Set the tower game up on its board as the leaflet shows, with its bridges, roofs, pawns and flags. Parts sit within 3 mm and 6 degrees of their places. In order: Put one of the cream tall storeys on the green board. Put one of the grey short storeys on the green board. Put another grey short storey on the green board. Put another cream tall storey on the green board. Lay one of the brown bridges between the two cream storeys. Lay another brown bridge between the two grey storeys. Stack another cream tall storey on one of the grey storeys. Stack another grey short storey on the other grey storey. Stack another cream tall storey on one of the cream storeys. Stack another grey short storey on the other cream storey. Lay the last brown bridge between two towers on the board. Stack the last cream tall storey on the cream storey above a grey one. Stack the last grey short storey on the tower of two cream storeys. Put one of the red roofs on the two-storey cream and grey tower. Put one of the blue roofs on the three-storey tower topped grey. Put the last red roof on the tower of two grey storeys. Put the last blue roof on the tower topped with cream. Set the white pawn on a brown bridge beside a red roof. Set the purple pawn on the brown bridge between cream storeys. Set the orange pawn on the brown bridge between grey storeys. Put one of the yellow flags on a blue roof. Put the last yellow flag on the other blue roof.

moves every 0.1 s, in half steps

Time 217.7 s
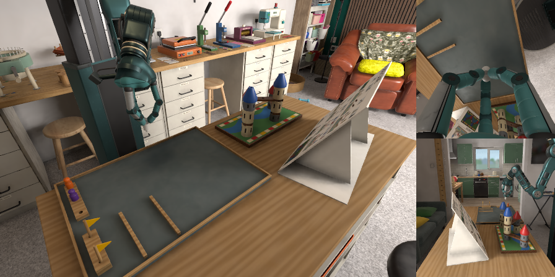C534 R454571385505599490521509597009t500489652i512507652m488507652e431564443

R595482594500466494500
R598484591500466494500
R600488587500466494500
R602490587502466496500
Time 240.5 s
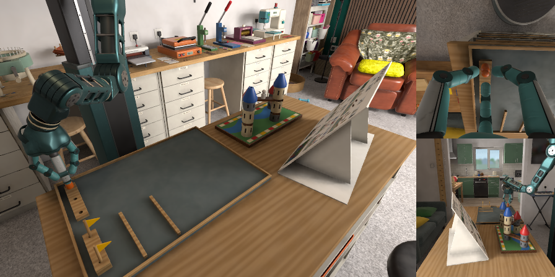C534 R399600358500600501598500519027t500478652i519511652m481511652e417558426

R502524500
hold
hold
R500500500
Rt500504500i496498500m504498500
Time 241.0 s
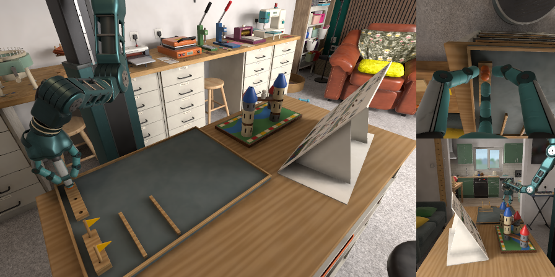C534 R400603358500600500598500519027t500478652i519511652m481511652e417558426

hold
Ri496498500
Rt500504500i496497500m504498500
Rt500504500i496498500m504498500
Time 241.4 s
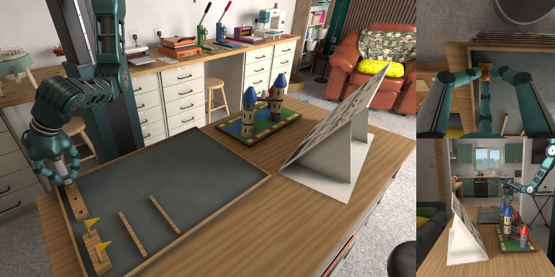C534 R400603358500600500598500519017t500483652i514508653m485509652e417558426

Rt500504500i496497500m504498500
Rt500504500i495497500m504498500
Rt500502500i498499500m504498500
Rt500502499i496498498m504498498
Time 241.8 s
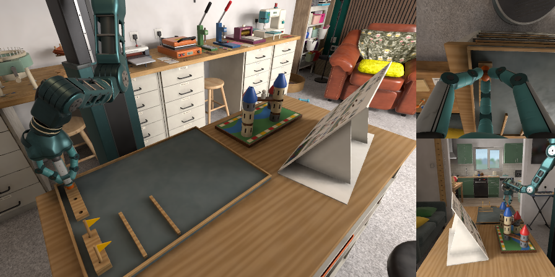C534 R400603358500600500598500519012t500486653i512507654m488507653e417558426

Rt500505497i492495495m507496495
Rt500508495i488493492m511494493
Rt500508496i489494493m510494494
hold
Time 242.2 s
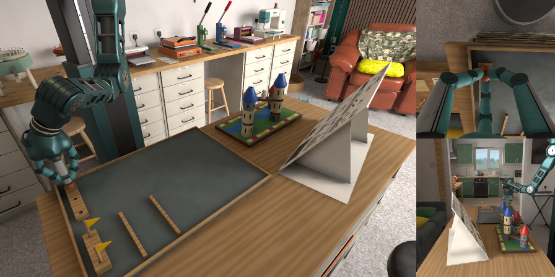C534 R400603358500600500598500519010t500487652i511506652m488507652e417558426

R500494500i490494494
R500486500
R510482494496502498500
R529480485488506495500
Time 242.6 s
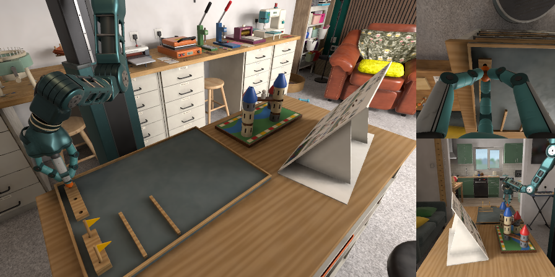C534 R401600357501600498598499518010t500487652i511506652m488507652e417558426

R559482473479510487500
R586488464473514479500
R604488457469518475500
R614484457467520472500
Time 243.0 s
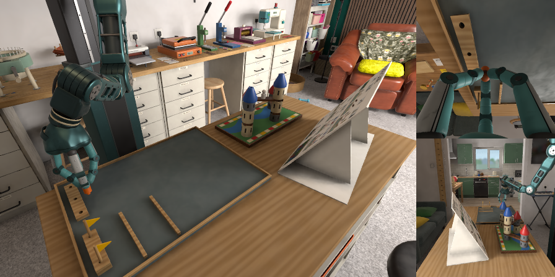C534 R421597349514596476599487508010t500487652i511506652m488507652e421558426

R620478458466522468500
R621474466468522463500
R621470472472524461500
R619468478476526459500
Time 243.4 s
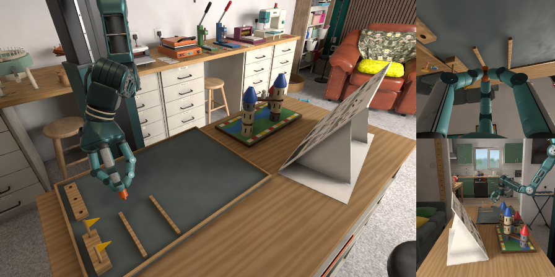C534 R447591341532582452593462497010t500487652i510506652m488507652e427559428

R621464482480526457500
R624462488484526457500
R622460494490528454500
R622458500494530452500
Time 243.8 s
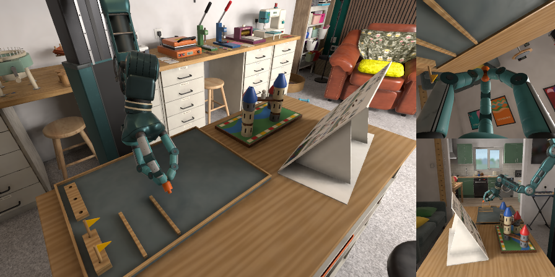C534 R471583338543566438577437486010t500487652i510506652m488507652e434557428

R623458508498532452500
R623462518504532452500
R623464528510534453500
R620466536516534455500
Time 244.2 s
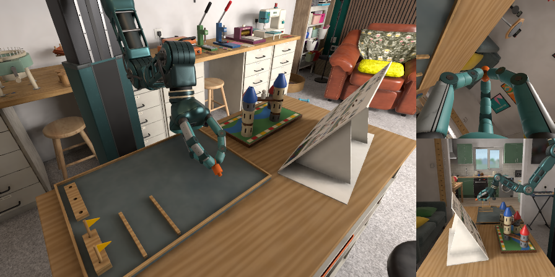C534 R501574343546551427541415467010t500487652i510506652m488507652e444555428

R620470544520536455500
R617476555526536459500
R611480567530534465500
R606482575535532468500
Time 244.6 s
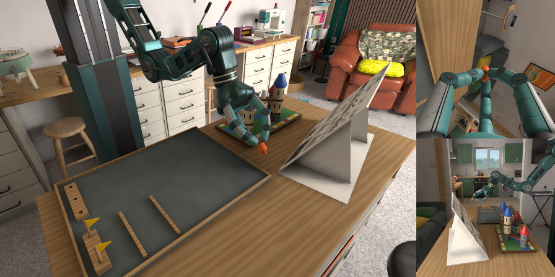C534 R523569353541552425508416447010t500487652i510506652m488507652e456549429

R600486585537532472500
R593486594539532476500
R585486600541530482500
R577484604541528488500i491494495m509493495
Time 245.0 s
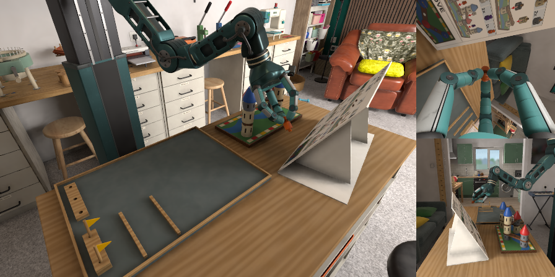C534 R545566376533568434477438425010t500487652i510506652m488507652e468543432

R569484609542526492500i491494495m509493495
R561484611540524496500i491494495m509493495
R555482614540524500500i491493495m509493495
R550480618538524502500i491493495m509493495
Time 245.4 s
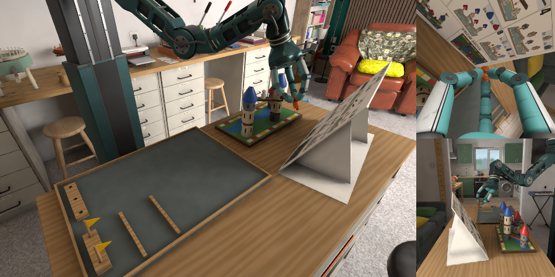C534 R558563401523584451461462416010t500487652i511506652m488507652e480534438

R542476620538522506500i491493495m509493495
R534472623536520508500i491493494m509493495
R528466623535520510500i491493494m509493495
R522464621535518514500i490493494m509493495
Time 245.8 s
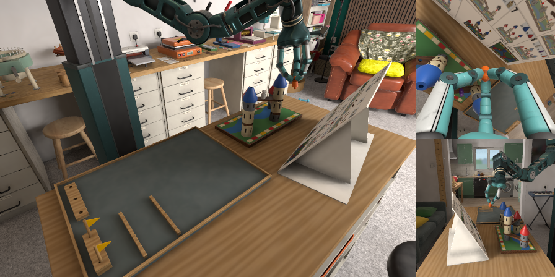C534 R565557429511595472450481416010t500487652i511506652m488507652e489524445

R516460621533516516500i491493495m509493495
R508458618531516517500i491493495m509493495
R501460606527516515500i491493495m509493495
R498466586521512515500i491493494m509493495
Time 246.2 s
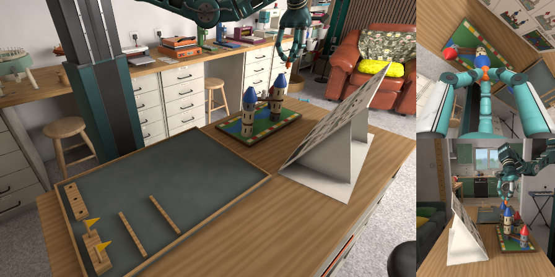C534 R566549453497600493442492419010t500487652i511506652m488507652e496514452

R497472566517508513500i490493494m509493495
R496478552514506509500i491493494m509493495
R498484536510506508500i491493495m509493495
R499490520i491493495m509493495
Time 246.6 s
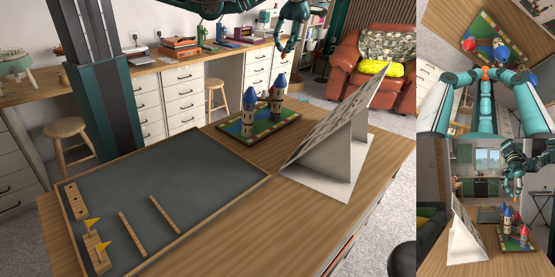C534 R565544464489599501438494421010t500487652i511506652m488507652e498508456

R500496508502500500500i491493494m509493494
Ri491493494m509493495
Ri491493494m509493495
Ri491493495m508493495
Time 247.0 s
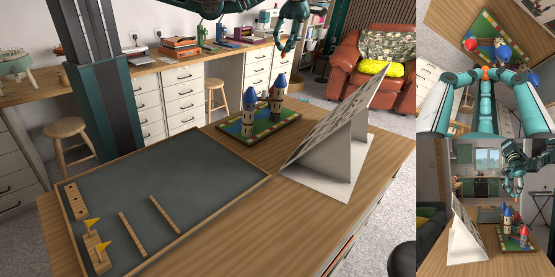C534 R565544464490599502439495421010t500487652i511506652m488507652e498508456

Ri491493495m508493495
R498502500i491493495m508493495
R498512500i491493494m508493494e500512500
R500524500i491493494m508493494e500524500
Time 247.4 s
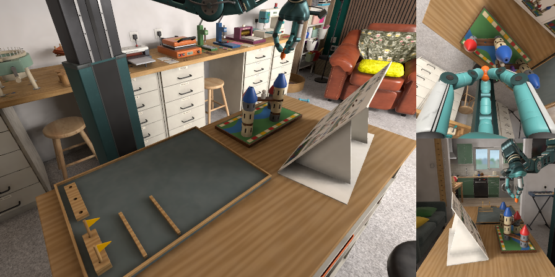C534 R565546464490599502439495421010t500487652i511506652m488507652e498509456

R500534500i491493494m508493495e502534500
R500542500i491493494m508493495e500542502
R500550500i491493494m508493495e498544502
R500544500i491493494m508493495e500540500
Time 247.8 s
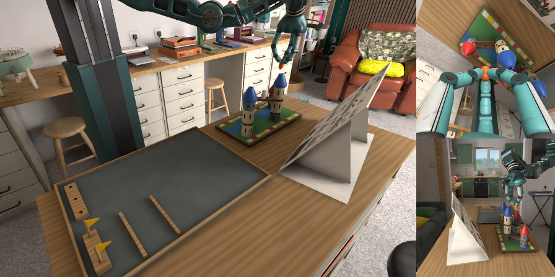C534 R565556464490599502439495421010t500487652i511506652m488507651e498518456

R500540500i491493495m508493496e500540500
R500538500i491493495m508493496e500540500
R500540500i491493495m508493496e500540500
R500536500i491493495m508493495e500538500
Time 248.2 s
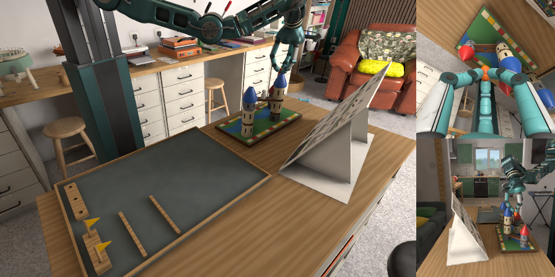C534 R565564464490599502439495421010t500487652i511506652m488507652e498527456

R500536500i491493495m508493495e500536500
R500536500i491493495m508493495e500536500
R500538500i491493495m508493495e500538500
R500538500i491493494m508493494e500538500
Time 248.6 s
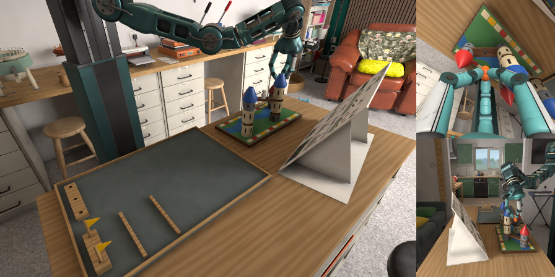C534 R565572464490599502439495421010t500487652i511506652m488507652e498535456

R500538500i491493494m508493494e500538500
R500538500i491493494m508493495e500538500
R500536500i491493494m508493495e500538500
R500538500i491493495m508493496e500538500
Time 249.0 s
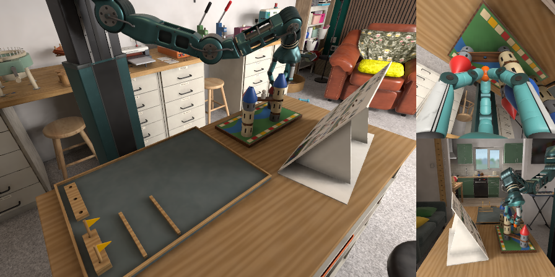C534 R565580464490599502439495421010t500487652i511506652m488507651e498543456

R500536500i491493494m508493495e500536500
R500536500i491493494m508493495e500536500
R500530500i491493494m508492495e502534500
R500520500i491493494m508493495e502528500
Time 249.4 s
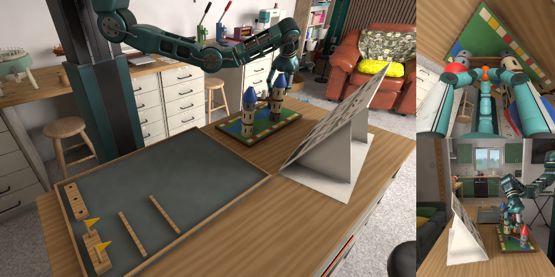C534 R565588464490599502439495421010t500487652i511506652m488507652e498551456

Ri491493495m508493495
Ri491493495m508493495
Ri491493495m508492495
Ri491493494m508493495
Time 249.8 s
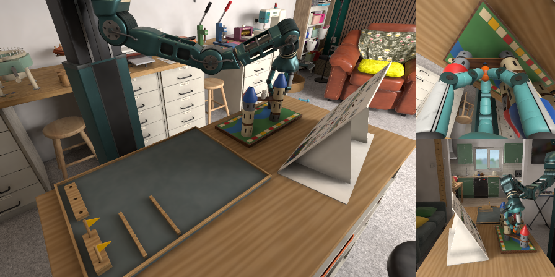C534 R565588464490599502439495421010t500487652i511506652m488507652e498552456

Ri491493494m508493495
Ri491493494m508493495
R500506500498500500500i491493495m508492495
R500508500i492493495m508492495
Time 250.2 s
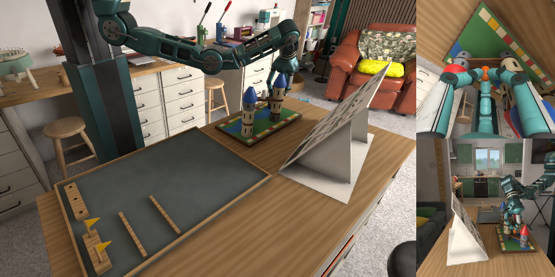C534 R565589464490599501439495421010t500487652i511506652m488507652e498552456

R500510500i492493495m508492495
R500510500i491493494m508493495
R500510500i491493494m508493495
R500508500i491493494m508493495
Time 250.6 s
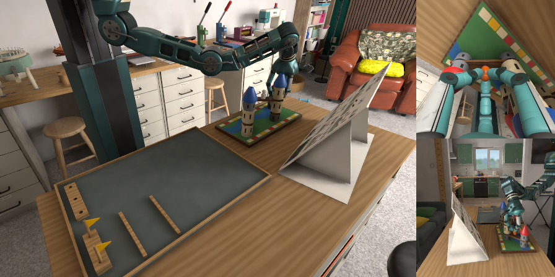C534 R565590464490599501439495421010t500487652i511506652m488507652e498553457

R498508500i492493495m508492495
R498510500t500508496i492493495m508492495
R498510500i492493495m508492495
R498510500i492493495m508492495
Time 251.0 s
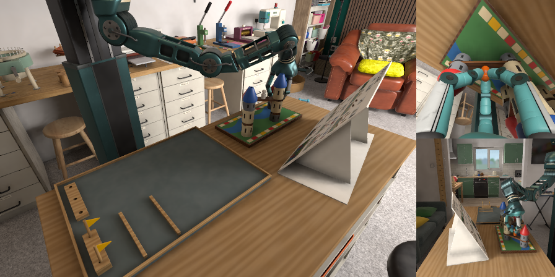C534 R565593465490599501439495421010t500487651i511506652m488507652e497555457

R500510500i492493495m508492495
R500510500i492493495m508492495
R498510500i492493495m508492495
R500500500i492493495m508492495
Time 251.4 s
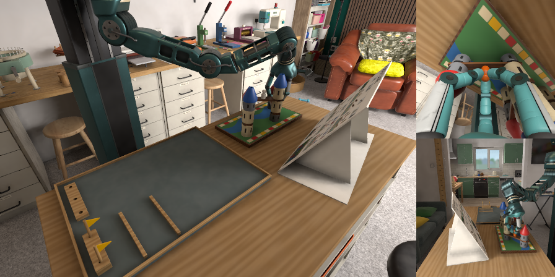C534 R564594465490600501439495421009t500487651i511506652m488507652e497556457

Ri492493495m508492495
Ri492493495m508492495
Ri492493495m508492495
Ri492493495m508492495
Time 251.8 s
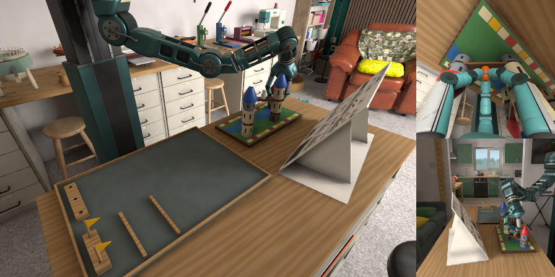C534 R565593465490599501439494421010t500487651i511506652m488507652e497555457

Ri492493495m508492495
Rt500505498i495495497m505495497
Rt500501500i499499500m501499500
Rt500499500i501500500m499500500
Rt500498500i501501500m499501500
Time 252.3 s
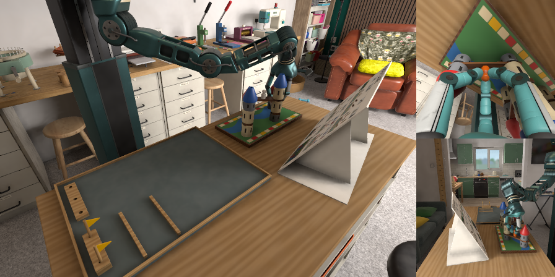C534 R565593465490599501439495421012t500486652i512507652m487507652e497555457

Rt500498499i502501499m498501499
Rt500497500i502501500m498501500
Rt500498500i502501500m498501500
Ri503502500
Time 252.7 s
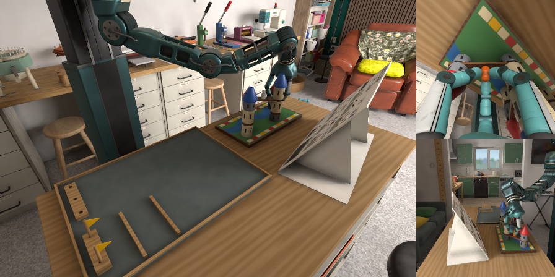C534 R565594465490599501439494421017t500483652i514508652m485509652e497555457

R500494498t500498500i503502500m498501500
R502480498t500498501
R504458498
R506428500m499500501
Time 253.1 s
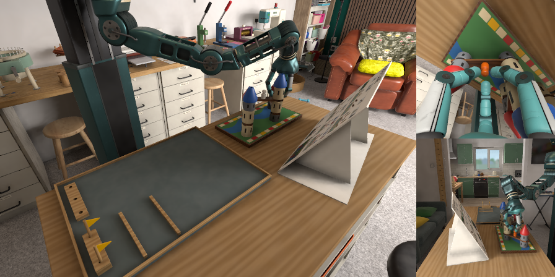C534 R565587464490599501439494421021t500481652i516509652m484509652e498553457

R510398500
R514376499
R514378495
R513398487498498498500
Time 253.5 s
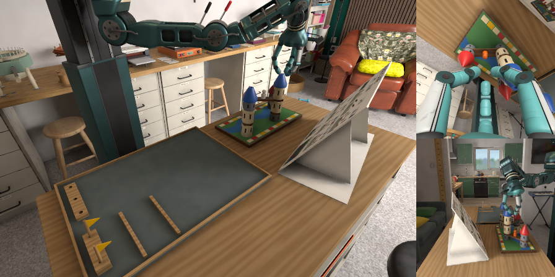C534 R568563464490599501439494421022t500481653i516510652m483510653e502532456

R516430467492494492500
R525466433483488483500
R531488402477484475500
R537494382471480471500
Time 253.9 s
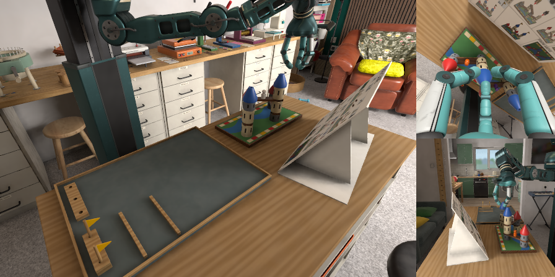C534 R574556447504599487446491417022t500481653i516510652m483510653e502521452

R536490374467478470500
R528484371463476472500
R522482373461476476500
R518478373459476478500
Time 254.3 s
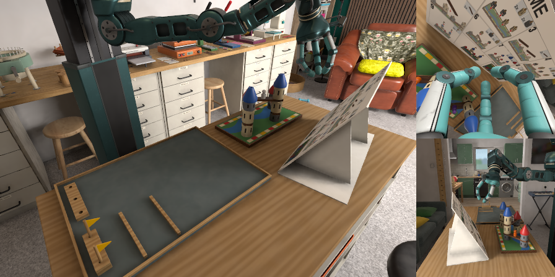C534 R581552419527589464458477412022t500481653i517510652m483510653e500522443

R512476373457476480500
R506474374455474484500
R502470372453474486500
R496468370449472490500
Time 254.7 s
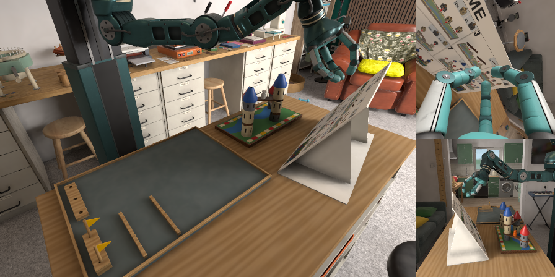C534 R582545391546569444471453417022t500481653i517510652m483510653e496525433

R488468370448470494500
R480468373446470499500
R472470375444468505500
R462474376442466511500
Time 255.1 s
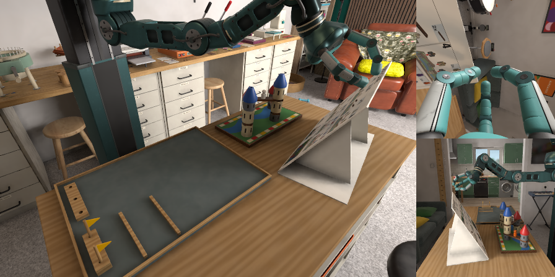C534 R578538363560545434489423438022t500481653i517510652m483510653e491527422

R452480378441464517500
R442488381437462525500
R433500387439460531500
R421512396444458539500
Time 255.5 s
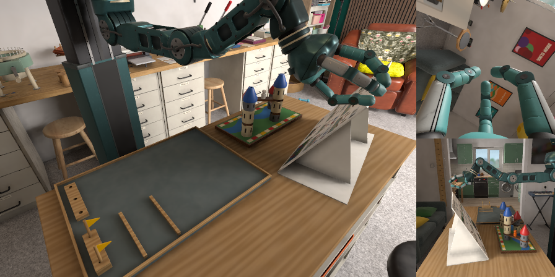C534 R565536338573528437519404478022t500481653i517510652m483510653e483531411

R411526402448458546500
R406538410454460550500
R402546423460462552500
R399554433468464552500
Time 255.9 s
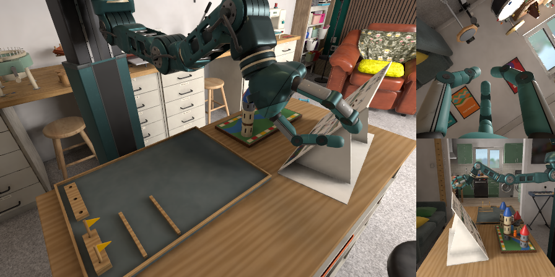C534 R544545319578538450553417519022t500481653i517510652m483510653e472534400

R395558443476468551500
R392560451480470551500
R392560459484470551500
R390562465490470551500
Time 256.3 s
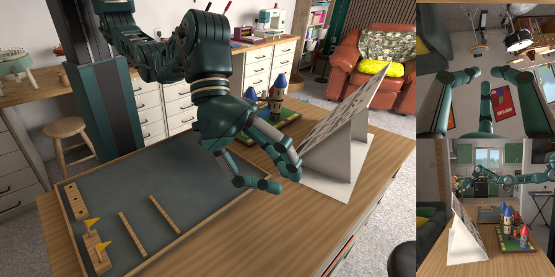C534 R521559309570560461572445543022t500481653i517510652m483510653e462537393

R389562471494472548500
R383560477498474548500
R381558482500476548500
R379554486504476546500
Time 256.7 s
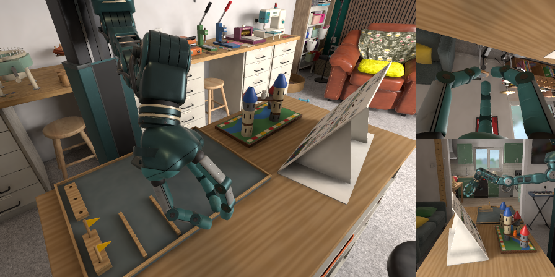C534 R495572305551582472576473558022t500481653i517510652m483510653e454539389

R379552490506476544500
R378548494508476544500
R378546498510476544500
R380540502514476541500
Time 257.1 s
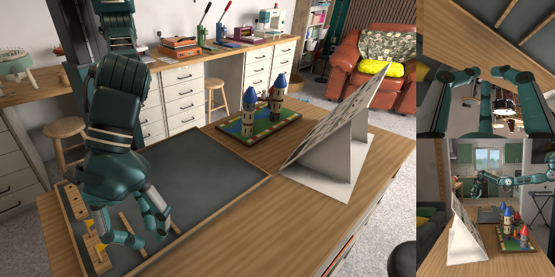C534 R471582304530594483571490569022t500481653i517510652m483510653e445542386

R388534505516478539500
R406526506513482531500
R432518505509488524500
R466508504505494512500
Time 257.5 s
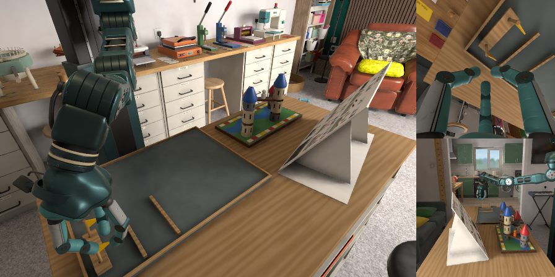C534 R449588305507600496562499578022t500481653i517510652m483510653e439542384

hold
hold
R502500500
hold
hold
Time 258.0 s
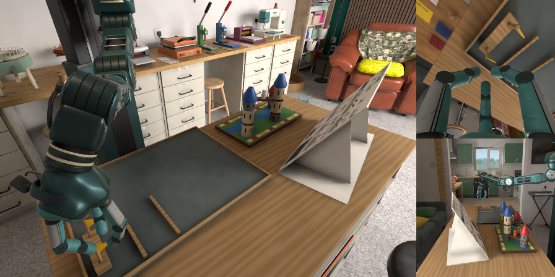C534 R449588305507600496562499578022t500481653i517510652m483510653e439542384

R480504503504496508500
R464508504507492514500
R468508504504494510500
R484504501
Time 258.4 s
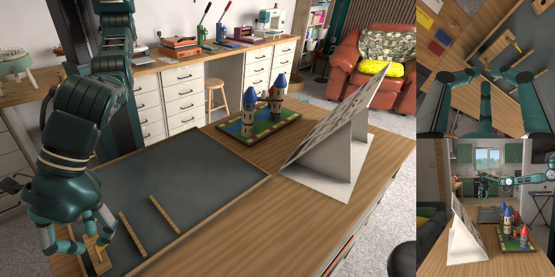C534 R443590306500600500559500581022t500481653i517510652m483510653e438542384

hold
hold
hold
R500508502
R500520502
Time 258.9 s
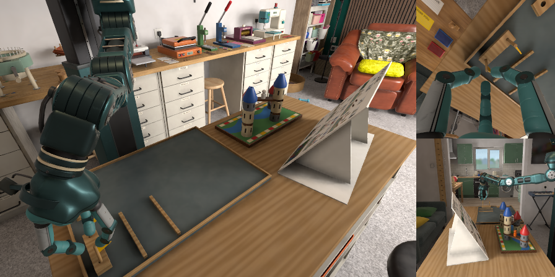C534 R443590306500600500559500581022t500481653i517510652m483510653e437543384

R500538502
R500550502
R500552502502500502500
R500540500t500503500i499499501m503498500
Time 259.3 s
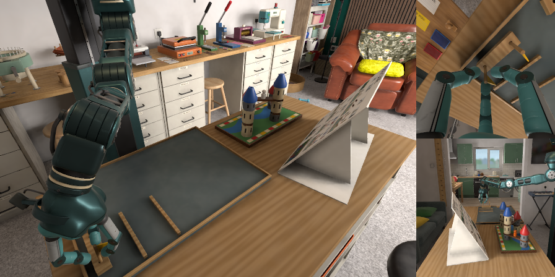C534 R443600307500600500559500581022t500481653i517510652m483510653e437546385

R502526500t500505500i497498501m505497500
R500516500t500505500
R500506500t500505500i495497500m505497500
Rt500505500i495497500m505497500
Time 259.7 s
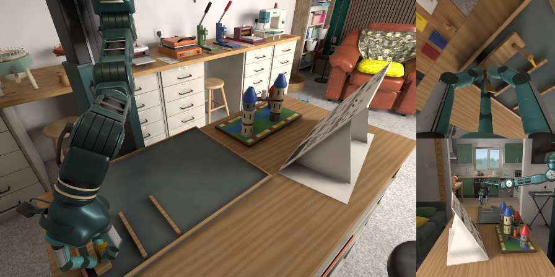C534 R443604307500600501559500581013t500486653i514508653m488507653e437546385

Rt500505500i495497500m505497500
R500500500t500505500i495497500m506497500
Ri494497499m506497499
Rt500501499i498499499m502499499
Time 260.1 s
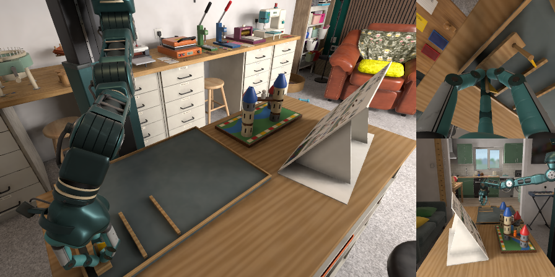C534 R443604306500600500559500581003t500490653i509505654m492505654e437546385

Rt500504497i494497496m506496495
Rt500508496i490494494m510494493
Rt500510495i488493493m513493492
hold
